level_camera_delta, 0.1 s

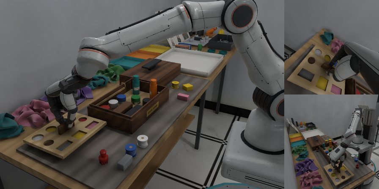R -259 467 729, 0 100 0, -87 0 50, 0, tips 21 51 176, 23 79 178, 9 64 90, -15 61 80, -31 59 72. Camera 536, 0 44 90, 100 -1 0

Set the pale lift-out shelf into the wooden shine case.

R500479500500500500500t502520493i504480491m500500500r500500500l501499501
